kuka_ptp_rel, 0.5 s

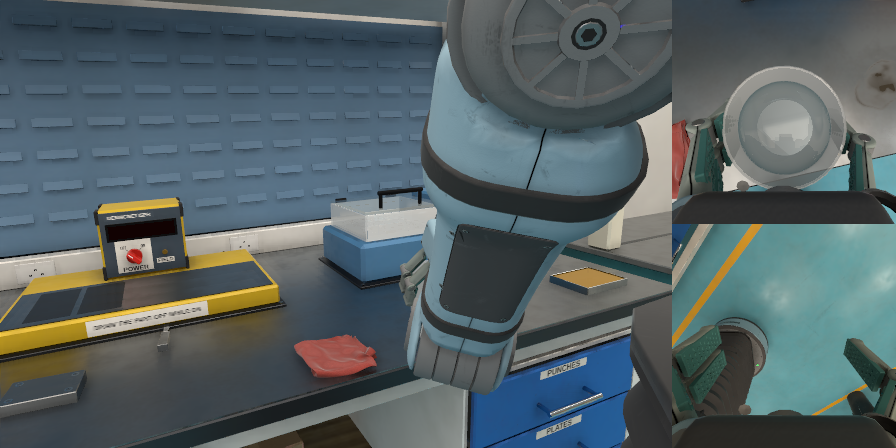R joints 68 21 46 9 -115 -16, 521 -388 160, 0 0 -100, 0 -100 0, 120. L joints 29 12 95 -6 -95 28, 525 344 74, 47 31 -83, 54 -84 -1, 85. Torso joints 323. Camera -171 233 339, 90 37 -21, 37 -93 -4

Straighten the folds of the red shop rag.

R: PTP_REL {A1 0.11, A2 -0.04, A3 -0.26, A4 -0.08, A5 0.14, A6 -0.03}
L: PTP_REL {A1 0.01, A2 -0.11, A3 -0.38, A4 -0.18, A5 0.26, A6 -0.09}
L: GRIP(116.5)
